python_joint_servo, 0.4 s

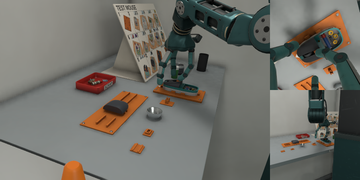R joints 64 -3 106 -18 -70 -157, 191 -313 57, -7 3 -100, -5 100 4, 73, tips 0 -46 152, 9 5 152, -68 39 153. Torso joints 813. Base. Camera 408 441 307, -9 -92 -38, -99 7 8
arm.servo_j([1.111, -0.053, 1.852, -0.319, -1.215, -2.740])
arm.gripper.move(0.073)
arm.move_thumb(0.000, -0.046, 0.152)
arm.move_index(0.009, 0.005, 0.152)
arm.move_middle(-0.068, 0.039, 0.153)
torso.move(0.813)
base.move(0.000, 0.000, 0.000)

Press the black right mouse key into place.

arm.servo_j([1.110, -0.052, 1.831, -0.321, -1.196, -2.732])
arm.gripper.move(0.076)
arm.move_index(0.011, 0.007, 0.155)
arm.move_middle(-0.068, 0.040, 0.153)
